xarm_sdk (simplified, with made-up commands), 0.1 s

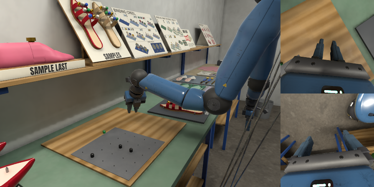R 101 -538 647, 0 0 -100, 0 100 0, 94. L 605 138 890, 42 -36 -84, -65 -76 0, 25. Base. Camera 82 894 1243, 51 -81 -28, -85 -53 0
right.set_servo_cartesian([101.5, -538.4, 646.6, 180.0, 0.0, 180.0])
right.set_gripper_position(850)
left.set_servo_cartesian([604.7, 138.3, 890.0, -179.8, -33.3, -40.6])
left.set_gripper_position(223)
base.move(0.0, 0.0, 0.0)

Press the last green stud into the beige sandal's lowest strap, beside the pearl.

right.set_servo_cartesian([101.4, -538.5, 646.5, 180.0, 0.0, 180.0])
left.set_servo_cartesian([615.7, 193.0, 884.9, -180.0, -32.1, -33.6])
base.move(0.0, 0.1, 0.0)
